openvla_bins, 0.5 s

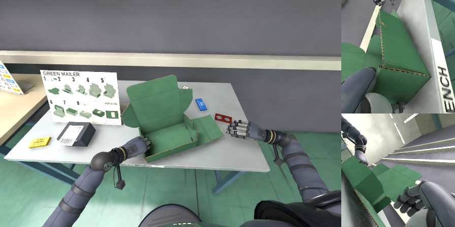R 301 99 635, -72 6 70, -65 -43 -63, 42, tips 15 18 124, 21 75 126, 4 75 125, -12 75 121, -28 77 109. L -141 176 652, -1 17 99, -91 42 -8, 4, tips 15 -49 122, 21 -67 125, 4 -70 124, -13 -72 122, -27 -75 109. Base. Head -10 48. Camera 622, 0 -67 -74

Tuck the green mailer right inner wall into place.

122 134 139 144 125 125 111 128 128 128 128 128 128 128 128 128 128 128 128 128 128 128 128 128 128 128 128 128 0 128 128 128 128 128 128 128 128 128 128 128 128 128 128 128 128 128 128 128 128
